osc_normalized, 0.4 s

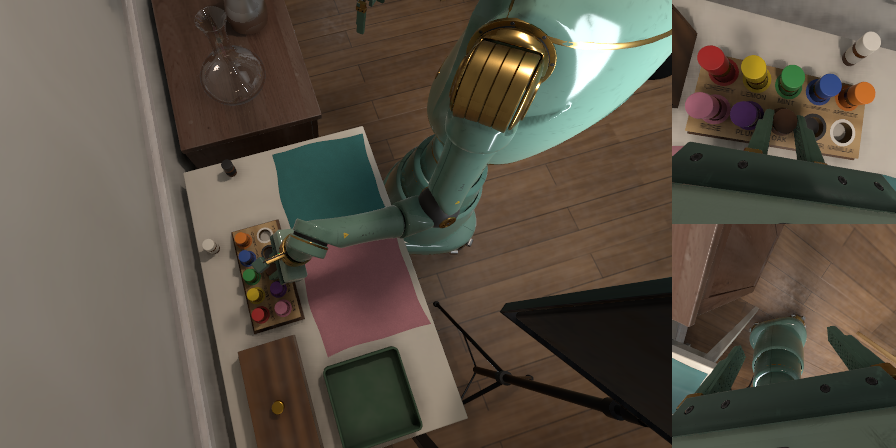R 391 -128 961, 0 0 -100, 0 -100 0, 110. L 278 584 876, 36 36 -86, 70 -71 0, 28. Base. Camera 81 637 1738, 13 -25 -96, -88 -48 0

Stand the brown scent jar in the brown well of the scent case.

[0.000, 0.000, 0.000, 0.000, 0.000, 0.000, -1.00, 0.000, 0.000, 0.000, 0.000, 0.000, 0.000, 0.22, 0.000, 0.000, 0.000]
